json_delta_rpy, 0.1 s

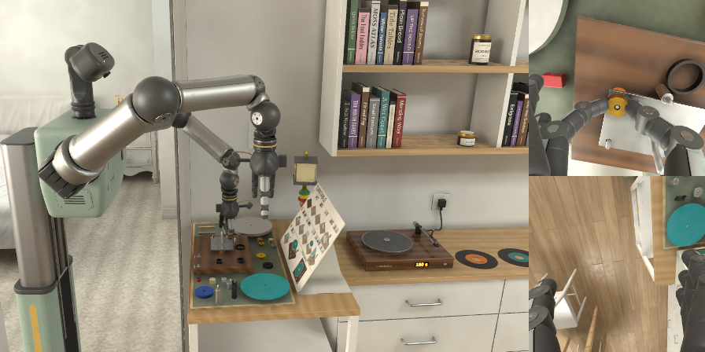R 571 -199 453, 0 0 -100, 0 100 0, 126, tips 0 -75 145, 23 74 147, 0 74 147, -23 74 147. L 459 418 74, -1 5 -100, 19 -98 -5, 15, tips 0 18 144, 23 -80 144, 0 -15 146, -23 -80 144. Base. Camera 519 -1476 954, 4 95 -32, 100 -3 2

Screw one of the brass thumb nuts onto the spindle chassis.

{"left": {"grip": 0.16, "index": {"index_x": 0.0, "index_y": -1.3, "index_z": -0.5}, "middle": {"middle_x": 0.0, "middle_y": -1.2, "middle_z": 0.1}, "ring": {"ring_x": 0.0, "ring_y": -1.3, "ring_z": -0.5}}}
